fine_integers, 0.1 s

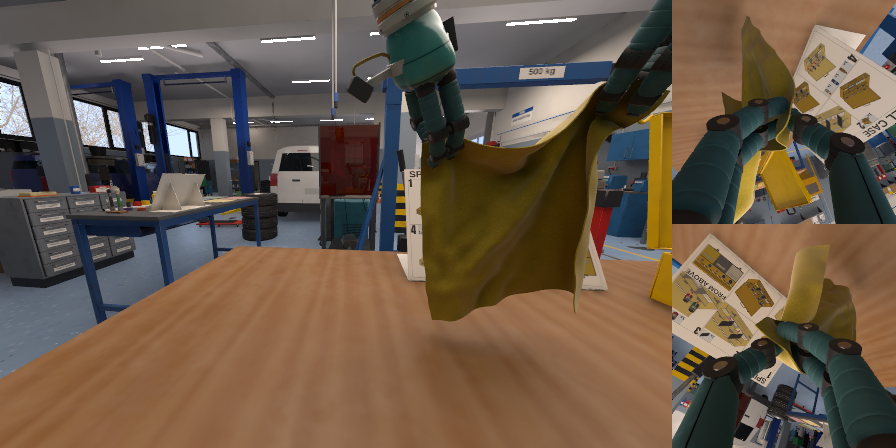R 540 -150 1175, 51 13 -85, -75 56 -36, 0, tips 0 -5 146, 12 2 146, -12 4 148. L 543 24 1129, 48 -28 -83, 83 46 33, 0, tips 0 6 146, 12 -4 147, -12 -4 146. Base. Head 22 12. Camera 195 35 1095, 91 36 -21, 37 -93 0
54029,-15027,117467,-12608,22775,-1897,0,0,-525,14551,1152,196,14554,-1151,392,14818,54265,2402,112871,13858,21389,354,0,0,615,14623,1151,-410,14735,-1152,-437,14640,0,0,0,3819,2085

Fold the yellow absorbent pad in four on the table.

53570,-15603,116641,-14454,22231,-1816,0,0,1093,13707,1152,-815,14067,-1152,-1162,14048,53806,2369,113336,15291,21174,600,15,0,-1121,13699,1152,1028,14056,-1152,724,14056,4,9,0,3813,2087
